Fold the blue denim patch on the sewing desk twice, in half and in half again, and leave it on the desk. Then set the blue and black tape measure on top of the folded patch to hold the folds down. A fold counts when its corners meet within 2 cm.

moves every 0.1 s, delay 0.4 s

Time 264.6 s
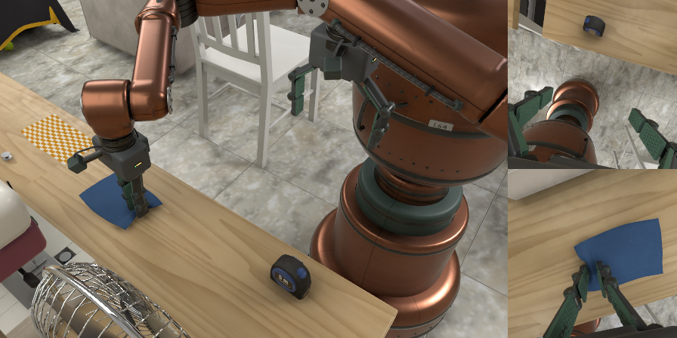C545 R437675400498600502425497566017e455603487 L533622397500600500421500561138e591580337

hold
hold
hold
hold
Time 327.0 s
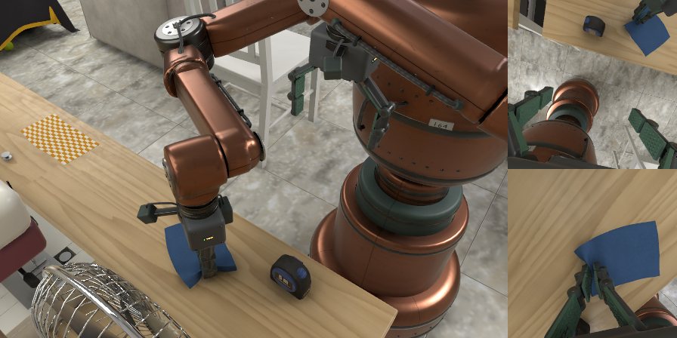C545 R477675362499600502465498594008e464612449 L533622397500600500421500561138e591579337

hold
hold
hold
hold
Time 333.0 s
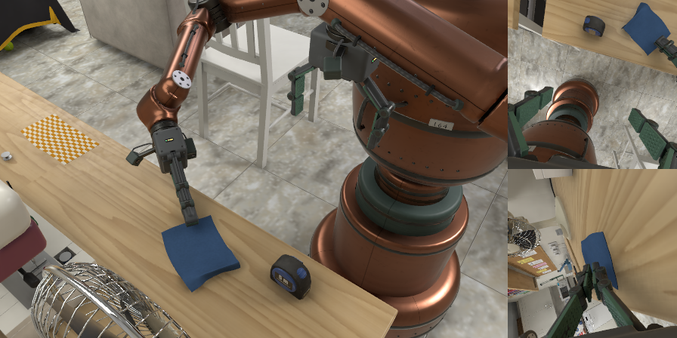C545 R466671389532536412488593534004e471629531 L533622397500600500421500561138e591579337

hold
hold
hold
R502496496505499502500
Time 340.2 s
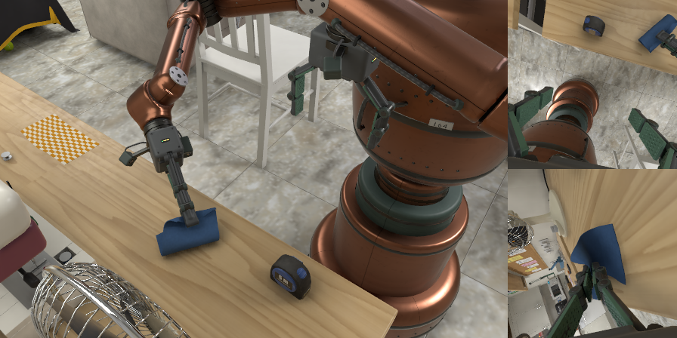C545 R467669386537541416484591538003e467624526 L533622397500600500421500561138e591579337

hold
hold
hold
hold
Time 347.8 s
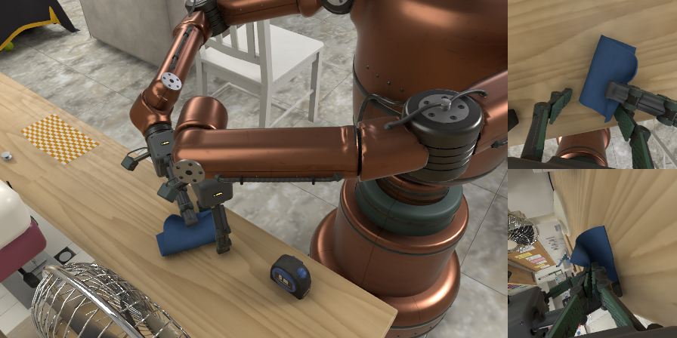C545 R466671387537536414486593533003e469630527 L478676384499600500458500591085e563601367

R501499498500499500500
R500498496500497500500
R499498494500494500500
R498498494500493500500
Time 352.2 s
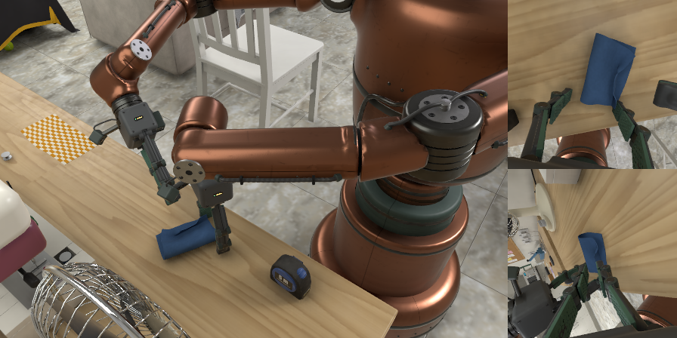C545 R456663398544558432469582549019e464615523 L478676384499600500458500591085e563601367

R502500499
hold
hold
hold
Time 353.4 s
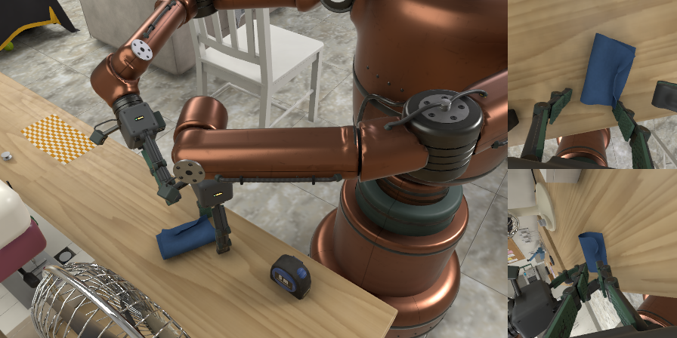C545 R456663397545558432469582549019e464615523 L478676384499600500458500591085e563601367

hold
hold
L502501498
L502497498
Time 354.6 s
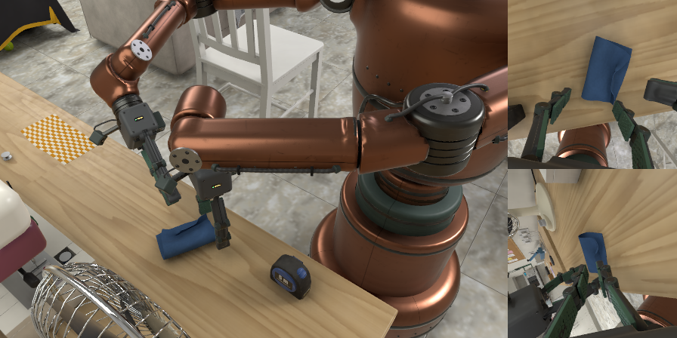C545 R456663397545558432469582548019e464615523 L478668384500600499458501591085e563597367

L516483490501488500500
L518485488501486499500
L520485487501484499500
L521485487500482500500
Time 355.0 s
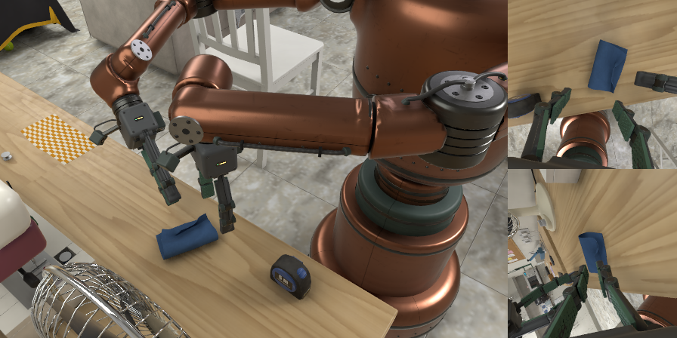C545 R456663397545558432469582548019e464615523 L481657383500600498455501590085e565591363

L523486486500481500500
L526486485500480500500
L527486484501479499500
L528485483501478500500
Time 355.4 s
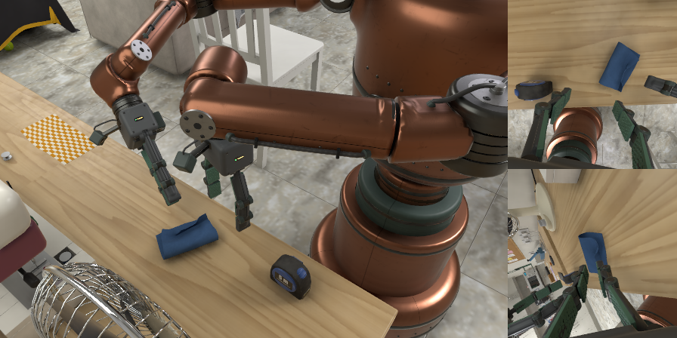C545 R456663397545558432469582548019e464615523 L488651379500600499438501579085e572587354

L527486483501477500500
L528487483500477500500
L528489483500477499500
L529490483500477499500
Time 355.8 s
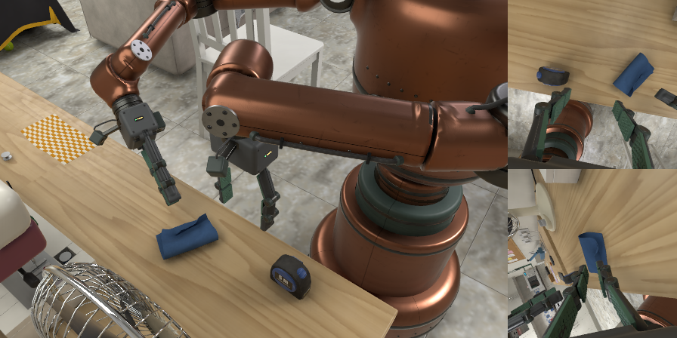C545 R456663397545558432469582548019e464615523 L497646373500600499420500560085e580584346

L529491483500477499500
L529492483500478500500
L528493484501478500500
L526495485501479500500
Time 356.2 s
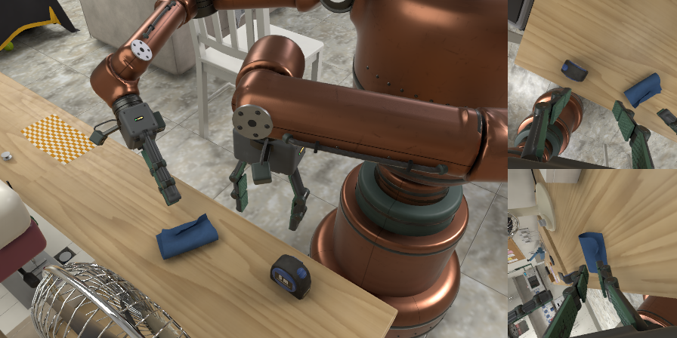C545 R456663397545558432469582548019e464615523 L507642367500600499407500535085e589582338

L524496485501480499500
L522496486500481499500
L520497488500483499500
L519498489500484500500
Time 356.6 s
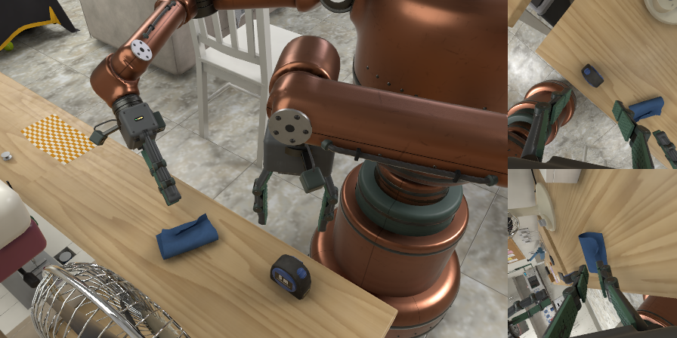C545 R456663397545558432469582548019e464615523 L517639361499600499400499509085e599581332

L518500490500486500500
L516501491500488500500
L510502494500492500500
L505501497
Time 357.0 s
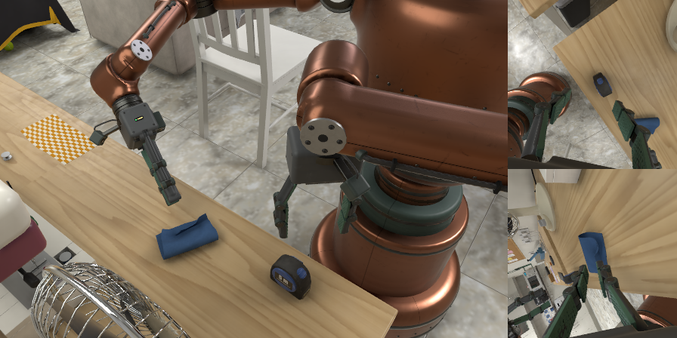C545 R456663397545558432469582548019e464615523 L524638357500600499401500487085e606580329

hold
hold
R503499498504500503504
R505498495508501505500
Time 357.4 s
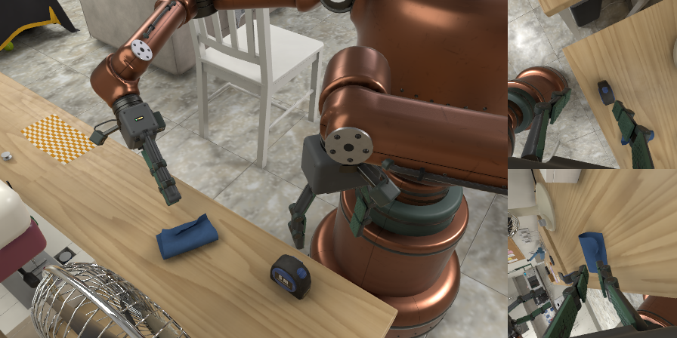C545 R456663397545558432469582549019e464615523 L528639354500600499403499476085e610580327

R506497493512502508500
R506498493514503509500
R506499493515503510500
R507500492516503510500
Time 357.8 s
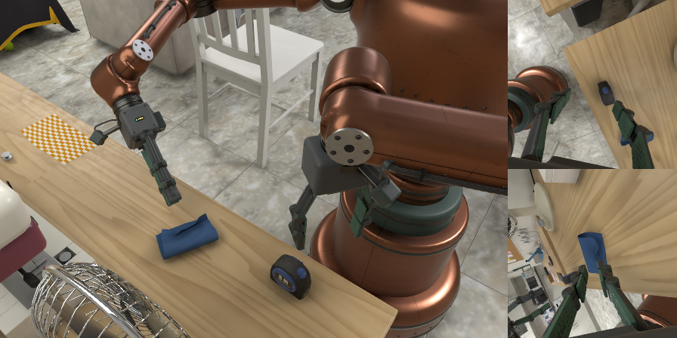C545 R457663397544560433467580550023e464615523 L528639354500600499403500476085e610580327

R507500491517503510500
R507501490518503510500
R506502490519504511500
R506504491519504511500
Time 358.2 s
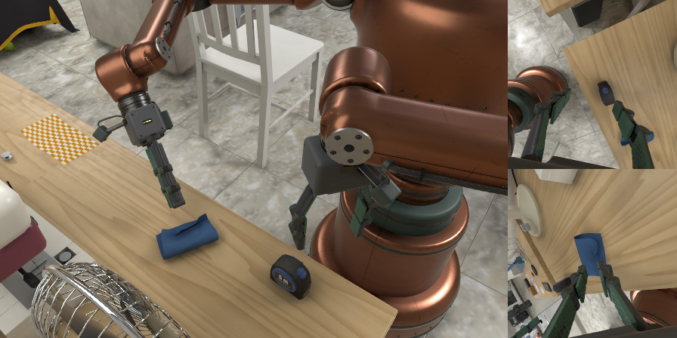C545 R459663394533577445461564566023e460607517 L528639354500600499403500476085e610580327

R506504491518504510500
R506505491518503510500
R505505491517503509500
R505506491516503508500
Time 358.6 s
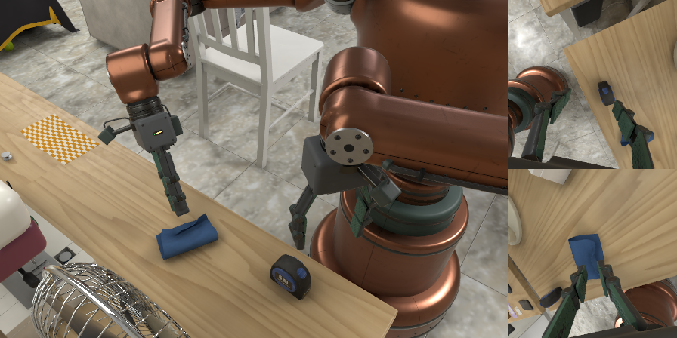C545 R461664391521591463457543580023e457607504 L528639354500600499403500476085e610580327

R505506493514503507500
R505505494513502507500
R504503496
hold
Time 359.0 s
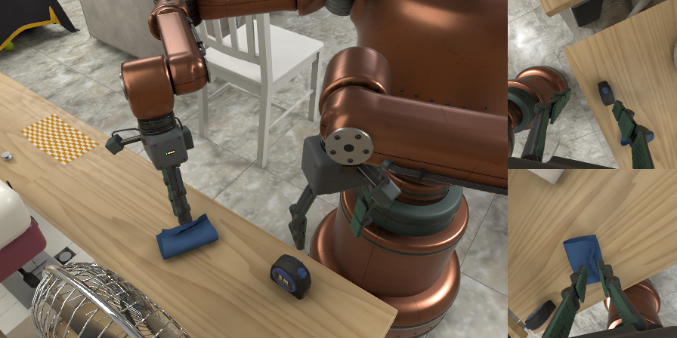C545 R463666387509598482457520588023e456608489 L528639354500600499403500476085e610580327

R501500500501500501500
hold
hold
R500506500
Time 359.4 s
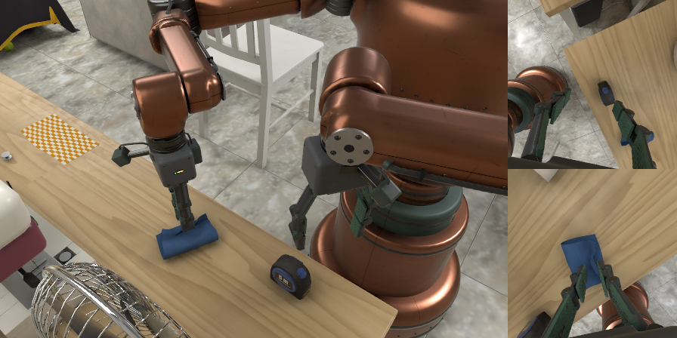C545 R464667386503600493458508590023e456609480 L528639354500600499403500476085e610580327

R500511501
R500515501
R500514500
R500511500
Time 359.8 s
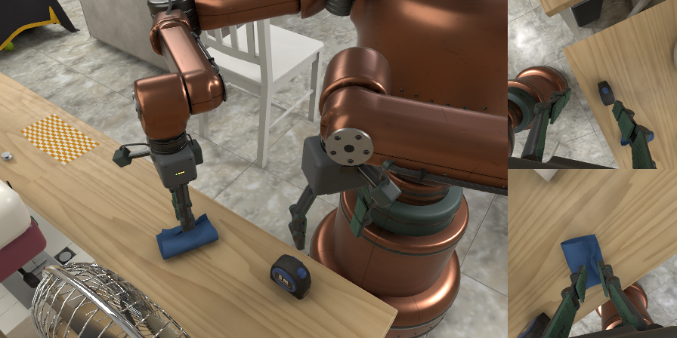C545 R464667385503600494458507590023e456609479 L528639354500600499403500476085e610580327

R500509500
R500507500
R500505500
hold
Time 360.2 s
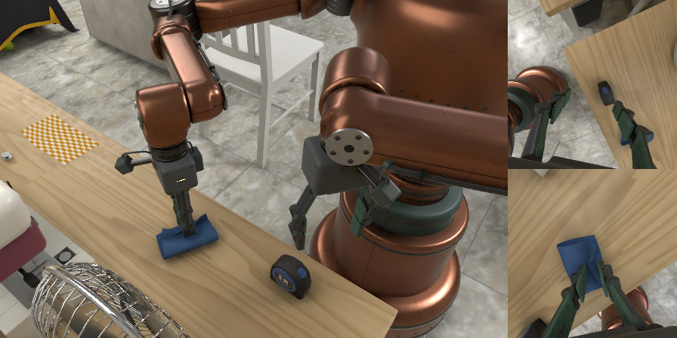C545 R464673386503600494458507590023e457611479 L528639354500600499403500476085e610580327

R501502500
hold
hold
R501502499500500500504
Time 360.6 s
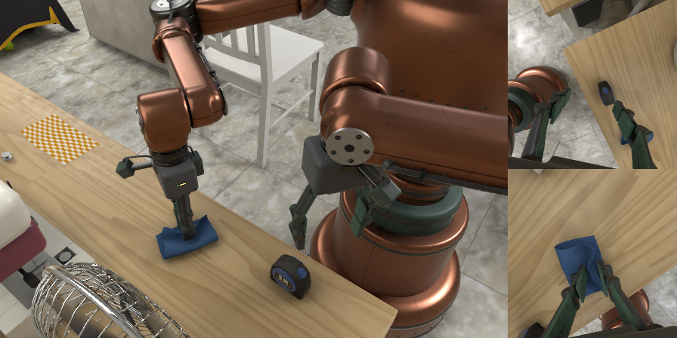C545 R464674386503600494458507590023e457612479 L528639354500600499403500476085e610580327

R501502498501500500508
R502502498
R502502498
R502502498501500500503
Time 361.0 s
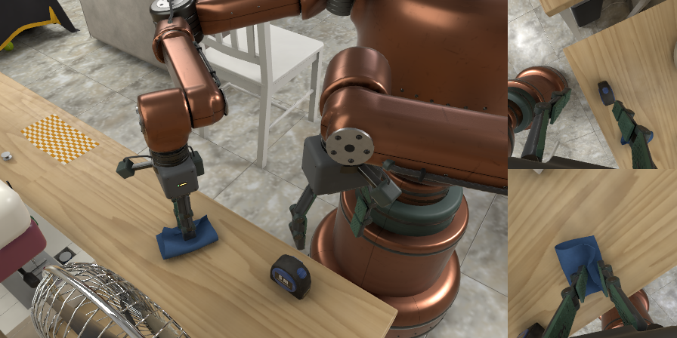C545 R464674385503600494458507590025e457612479 L528639354500600499403500476085e610580327

R502502498e500498496
hold
hold
R501502500
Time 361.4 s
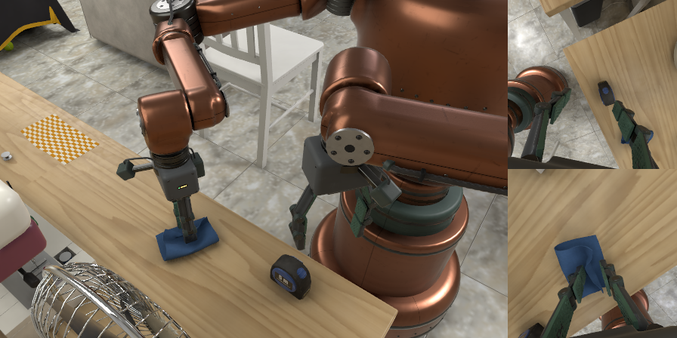C545 R464674384502600495458506590034e457612477 L528639354500600499403500476085e610580327

hold
hold
R501499500
R501495500
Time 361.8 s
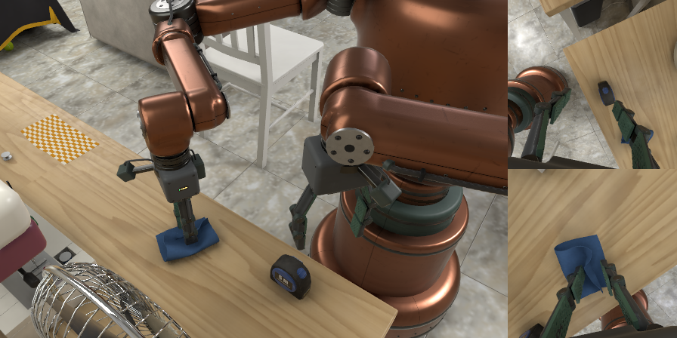C545 R465674384502600496458505591034e457612476 L528639354500600499403500476085e610580327

R501490500500500500500
R501485499501500501490
R503484495502500501492
R505486489503500501482
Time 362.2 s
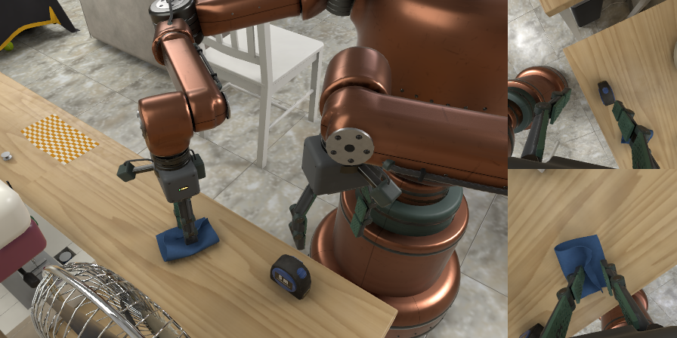C545 R465674384502600496458505591034e457611476 L528639354500600499403500476085e610580327

R507491483503500501500
R507495480503500501500
R506499482
R504501487
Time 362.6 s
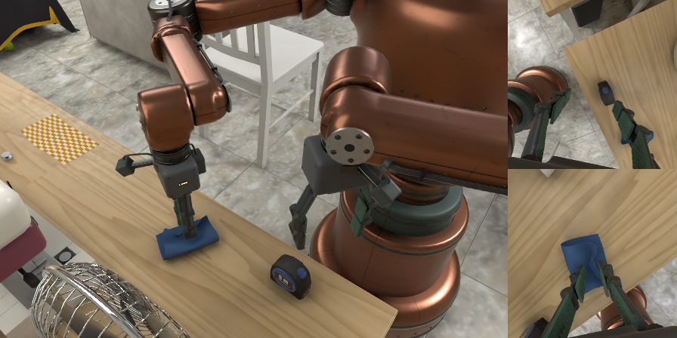C545 R465669383502600497458503591026e457610475 L528639354500600499403500476085e610580327

R502502493
hold
hold
hold
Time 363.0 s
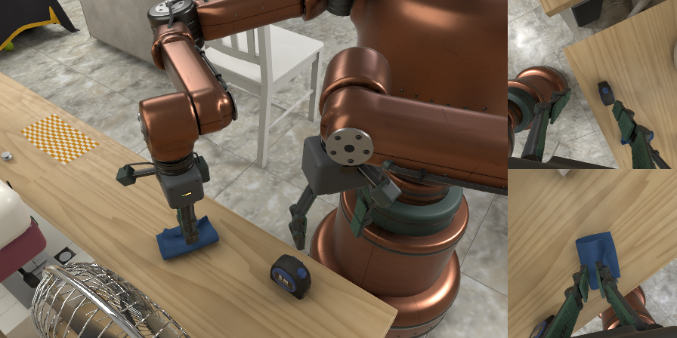C545 R467668377501600500458500591014e458609466 L528639354500600499403500476085e610580327

hold
hold
hold
R500499501
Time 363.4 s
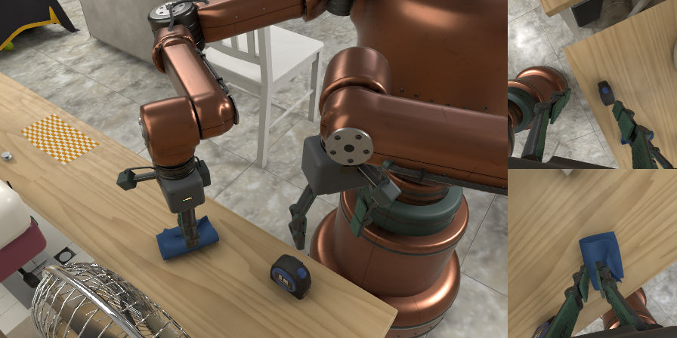C545 R468668376501600500458500591014e459610464 L528639354500600499403500476085e610580327

hold
hold
hold
R499501503
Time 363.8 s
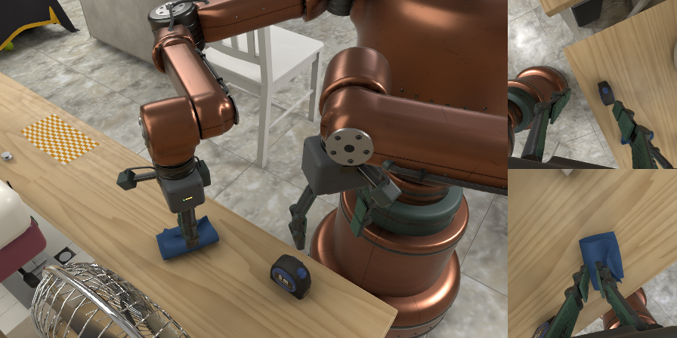C545 R467668376501600500458500591014e459610464 L528639354500600499403500476085e610580327

R497502506
R497504507
R498505504
R501506501
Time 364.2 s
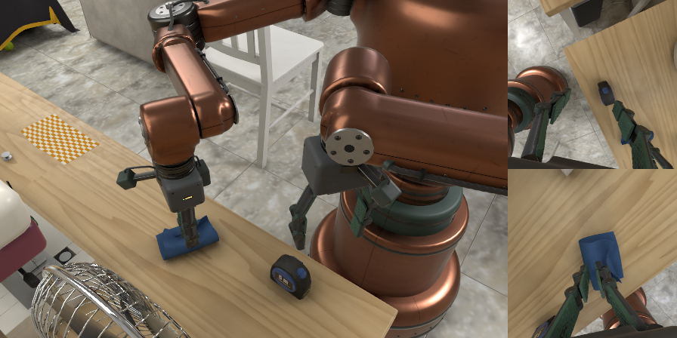C545 R467668376501600500458500591014e459610465 L528639354500600499403500476085e610580327

R502506498
R502506497
R502506496
R502507496
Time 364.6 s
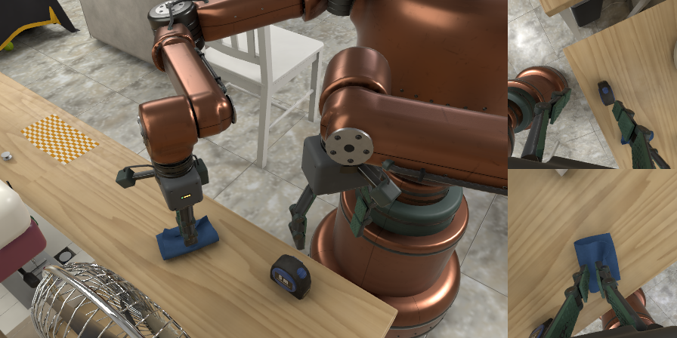C545 R466670378501600500458500591014e458611467 L528639354500600499403500476085e610580327

R502507497
R501507499
R501507500
hold
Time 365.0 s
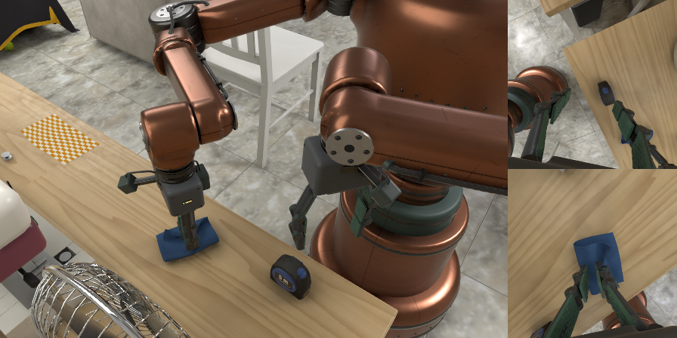C545 R467672376501600500458500591014e459612465 L528639354500600499403500476085e610580327

R500503500
hold
hold
R500501502503500502507
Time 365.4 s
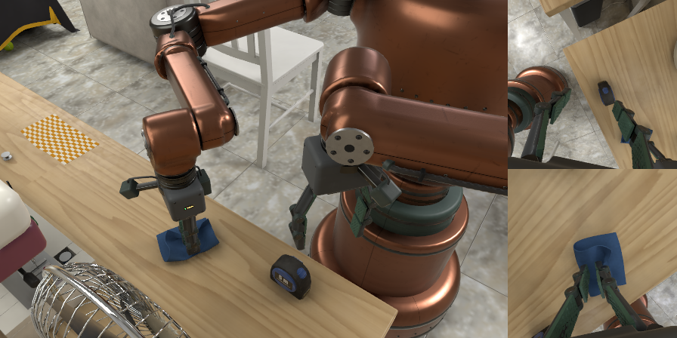C545 R467674376501600500458500591014e459613465 L528639354500600499403500476085e610580327

R499500503505500503517
R498500505
R498501506501500501516
R497501507
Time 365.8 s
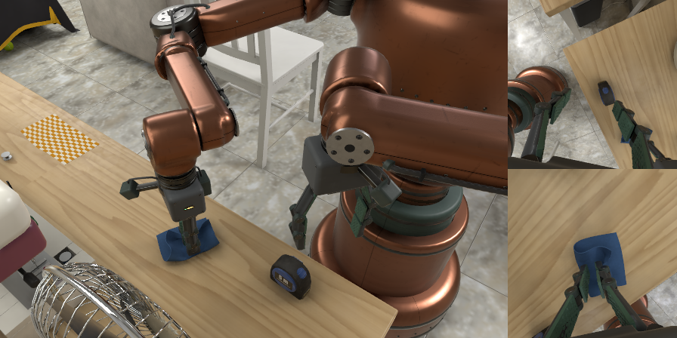C545 R467674376500600501458500591016e459613465 L528639354500600499403500476085e610580327

R497501507499500499511
R497502507
R498502506499500499511
R497502506
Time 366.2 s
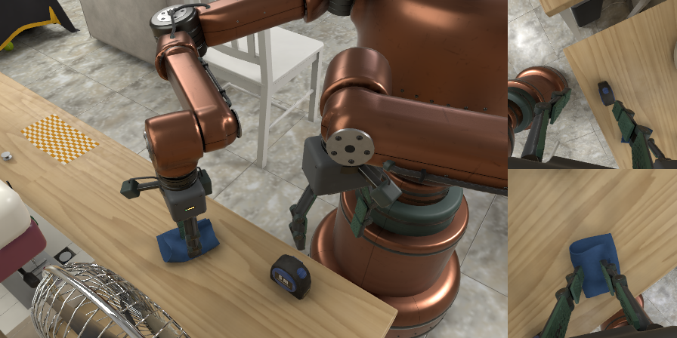C545 R467674378498600503458496591039e459612465 L528639354500600499403500476085e610580327

R498502506500500500510
R498502506500500500500
R498502505
hold
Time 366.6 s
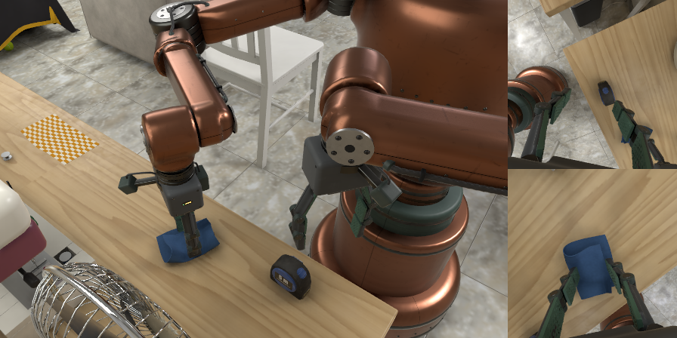C545 R466674380500600502458498591057e458612468 L528639354500600499403500476085e610580327

R499502503
hold
hold
R500497502
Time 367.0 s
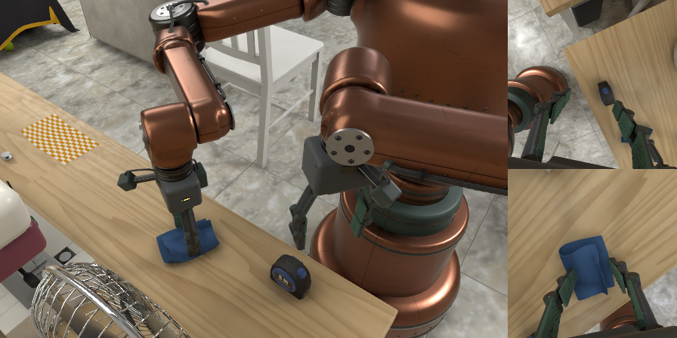C545 R465674381500600501458499591066e458612469 L528639354500600499403500476085e610580327

R500493501
R500486501
R500481500
R501477500
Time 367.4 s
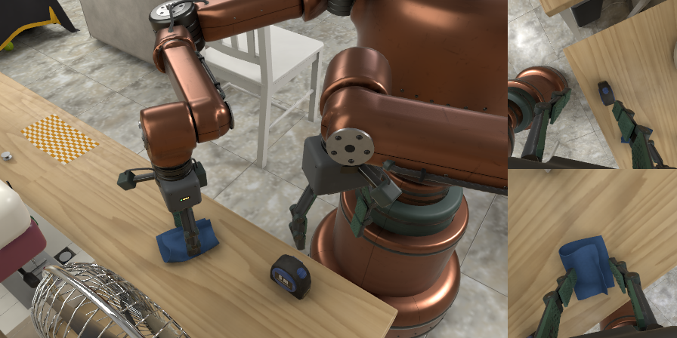C545 R465674381500600501458499591066e458612470 L528639354500600499403500476085e610580327

R501477500e498485498
R501483500
R500491501
hold
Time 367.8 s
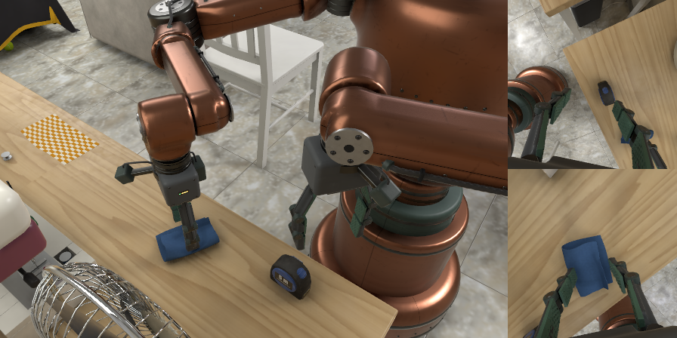C545 R465670382500600502458498591065e458611470 L528639354500600499403500476085e610580327

hold
hold
R505502504499500499506
R511505507497500499500
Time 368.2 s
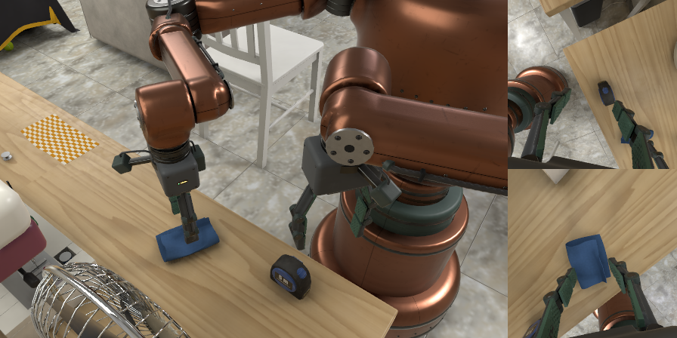C545 R465664382499600502458498591065e457607469 L528639354500600499403500476085e610580327

R517507510
R521507509
R519508508
R515510507
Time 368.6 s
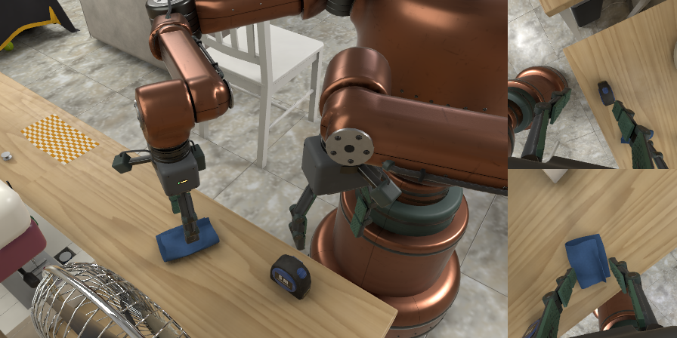C545 R466665383500600501458500591071e457607471 L528639354500600499403500476085e610580327

R509511506
R504512504
R501511502
R500510501
